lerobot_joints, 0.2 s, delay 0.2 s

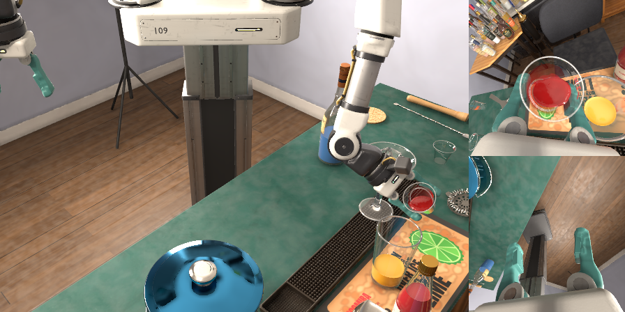R joints 60 47 64 92 135 -70 -166, 493 -298 457, 0 0 -100, 0 -100 0, 72. L joints 33 81 20 91 42 -67 108, 500 420 200, 40 78 -47, 43 -62 -66, 44. Torso joints 916. Camera 1167 49 824, -80 0 -60, 1 100 -1
{"right_j1.pos": 60.3, "right_j2.pos": 47.5, "right_j3.pos": 64.4, "right_j4.pos": 92.4, "right_j5.pos": 134.9, "right_j6.pos": -69.7, "right_j7.pos": -166.5, "right_grip.pos": 100, "left_j1.pos": 33.2, "left_j2.pos": 80.9, "left_j3.pos": 20.4, "left_j4.pos": 90.5, "left_j5.pos": 41.6, "left_j6.pos": -67.0, "left_j7.pos": 107.6, "left_grip.pos": 61, "t1.pos": 916.3}

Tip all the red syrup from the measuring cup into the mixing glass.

{"right_j1.pos": 60.3, "right_j2.pos": 47.5, "right_j3.pos": 64.4, "right_j4.pos": 92.4, "right_j5.pos": 134.9, "right_j6.pos": -69.7, "right_j7.pos": -166.5, "right_grip.pos": 100, "left_j1.pos": 27.7, "left_j2.pos": 83.8, "left_j3.pos": 16.8, "left_j4.pos": 86.6, "left_j5.pos": 43.8, "left_j6.pos": -73.2, "left_j7.pos": 99.0, "left_grip.pos": 48, "t1.pos": 916.4}
